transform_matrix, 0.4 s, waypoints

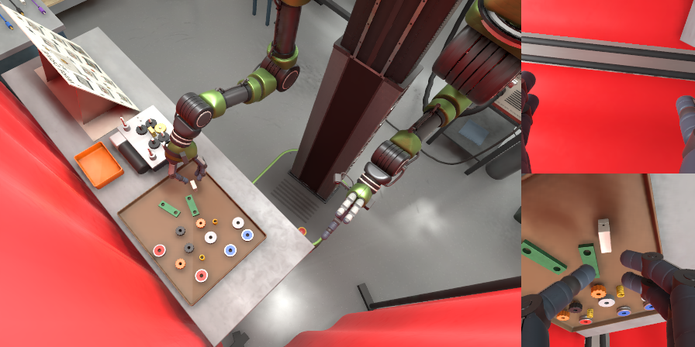R 481 -201 935, 10 31 -95, -92 38 3, 23, tips 0 -21 145, 12 20 146, -12 20 146. L 359 215 1071, 100 0 7, 7 0 -100, 126, tips 0 75 145, 12 -74 147, -12 -74 147. Base. Camera 694 193 1857, -36 -24 -90, -67 74 7
right matrix: -0.368 -0.925 0.099 0.481 -0.871 0.380 0.310 -0.201 -0.324 0.028 -0.945 0.935; gripper: 0.023; thumb: 0.000 -0.021 0.145; index: 0.012 0.020 0.146; middle: -0.012 0.020 0.146
left matrix: 0.002 0.072 0.997 0.359 -1.000 -0.001 0.002 0.215 0.001 -0.997 0.072 1.071; gripper: 0.126; thumb: 0.000 0.075 0.145; index: 0.012 -0.074 0.147; middle: -0.012 -0.074 0.147
base: 0.000 0.000 0.000

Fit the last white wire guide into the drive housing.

right matrix: -0.370 -0.924 0.100 0.482 -0.871 0.382 0.309 -0.202 -0.323 0.027 -0.946 0.885; gripper: 0.024; middle: -0.012 0.020 0.147
left matrix: 0.002 0.073 0.997 0.359 -1.000 -0.002 0.002 0.216 0.002 -0.997 0.073 1.071
